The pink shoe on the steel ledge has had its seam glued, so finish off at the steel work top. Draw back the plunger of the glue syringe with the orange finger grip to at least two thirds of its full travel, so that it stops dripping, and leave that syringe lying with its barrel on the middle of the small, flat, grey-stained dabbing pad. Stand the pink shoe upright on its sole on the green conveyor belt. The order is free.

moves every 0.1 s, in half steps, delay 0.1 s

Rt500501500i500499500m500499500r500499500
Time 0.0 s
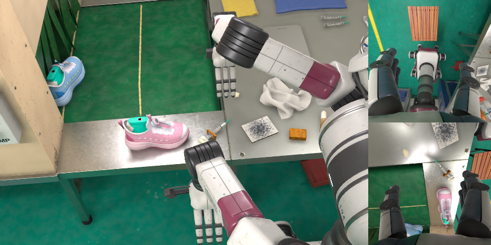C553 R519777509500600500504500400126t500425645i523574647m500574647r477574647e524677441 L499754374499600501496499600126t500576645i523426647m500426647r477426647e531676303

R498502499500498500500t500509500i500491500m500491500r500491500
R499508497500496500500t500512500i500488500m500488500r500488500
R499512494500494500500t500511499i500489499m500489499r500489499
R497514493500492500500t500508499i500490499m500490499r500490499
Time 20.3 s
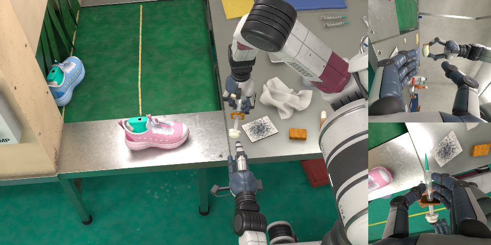C553 R530785483501600501597499476010t500484645i523512646m500512646r477512646e537661436 L525782433495500600501400500050t500535645i523467647m500467647r477467647e537777297

R522512514503528499500 L501500477
R523516512501528498500 L501500477
R526518512501528498500 L501500477
R526520512503528499500 L499502476
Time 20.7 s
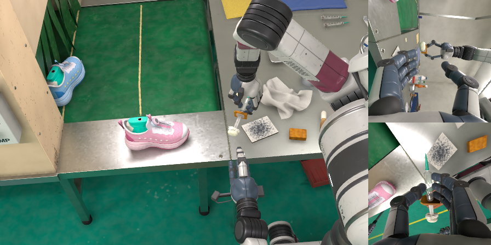C553 R535788486502600502590499457010t500484645i523512646m500512646r477512646e535662440 L525782428495500600501400500050t500535645i523467647m500467647r477467647e538776292

R525520509503528499500 L502500475
R523522508501528498500 L502500475
R522524507501528498500 L499500476
R522526507503528499500 L499500476
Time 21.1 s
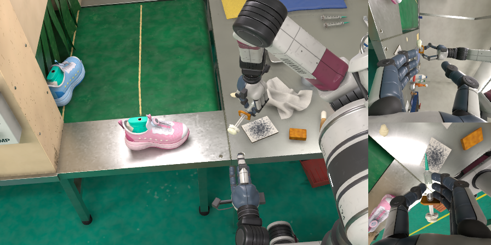C553 R541792488504600503579499439010t500484645i523512646m500512646r477512646e534665445 L525782423495500600501400500050t500535645i523467647m500467647r477467647e539774287

R522528507503528499500e499510539 L501498477
R522528507501526498500e498512541 L502500478
R519528507501526498500 L502500478
R516528508503524499500 L502500478
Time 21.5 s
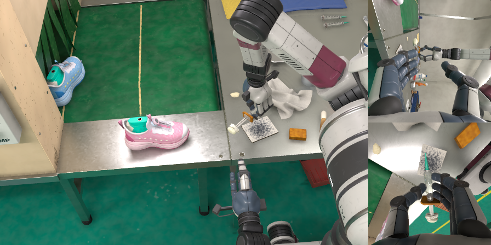C553 R545798489505600503565499424010t500484645i523512646m500512646r477512646e533668453 L525782418495499600501400500050t500535645i523467647m500467647r477467647e540773282

R516528505503522499500 L501500479
R514530504501520498500 L500500481
R511536505500518500500 L499500483
R510542506500514500500 L501500484
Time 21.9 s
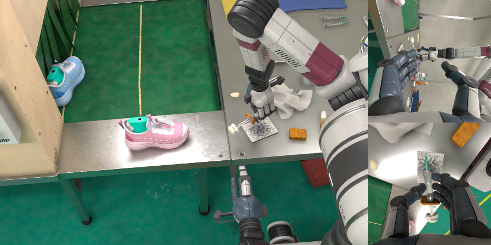C553 R548805491507600504552500415010t500484645i523512646m500512646r477512646e532672461 L525782413495499600501400500050t500535645i523467647m500467647r477467647e541771278

R510544506500510500500 L500500486
R507542504500508500500 L500500486
R505536503503508499500 L500500488
R506530502503508499500 L501500491
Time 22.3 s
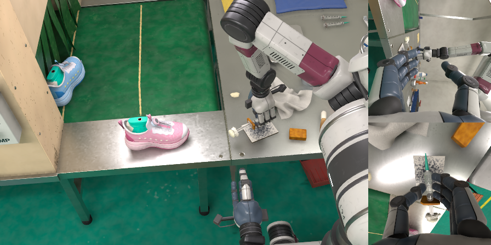C553 R550814492507600503545500411010t500484645i523512646m500512646r477512646e528680467 L525782410495500600501400500050t500535645i523467647m500467647r477467647e541769275

R503516502500504500500
hold
R500500500
hold
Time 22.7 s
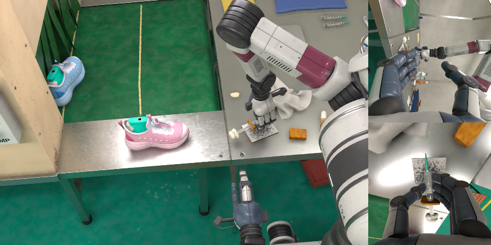C553 R551817492507600503543500410010t500484645i523512646m500512646r477512646e526685468 L526782410495499600501400499050t500535645i523467647m500467647r477467647e542769274

hold
hold
R500502500
R500504500t500525487m500487494
R500504500
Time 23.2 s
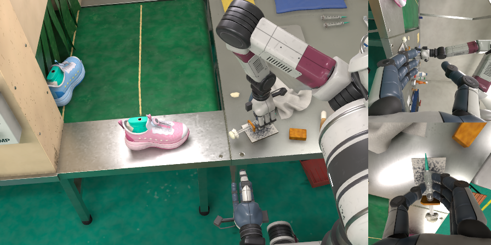C553 R551818492507600503543500410010t500484645i523512646m500512646r477512646e525686467 L526782410495499600501400499050t500535645i523467647m500467647r477467647e542769274

R500506500
R501506498
R501506498
R502506501
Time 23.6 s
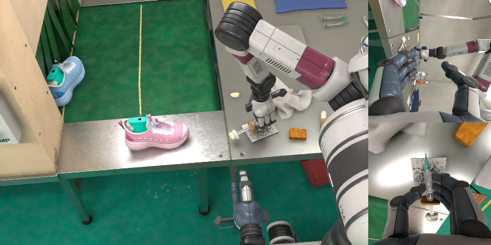C553 R551819492507600503543500410010t500485645i523512646m500512646r477512646e524687467 L526782410495499600501400499050t500535645i523467647m500467647r477467647e542769274

R502508501
R500508500
R497508501
R499508502
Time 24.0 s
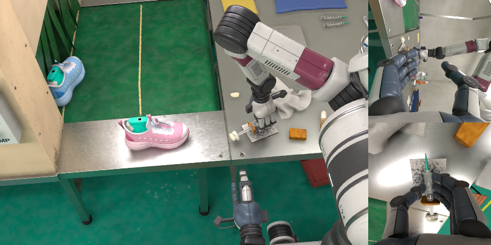C553 R551820492508600503543500410010t500485645i523512646m500512646r477512646e523689467 L526782410495499600501400499050t500535645i523467647m500467647r477467647e542769274

R502508501
R500508500
R500508500
R500508500
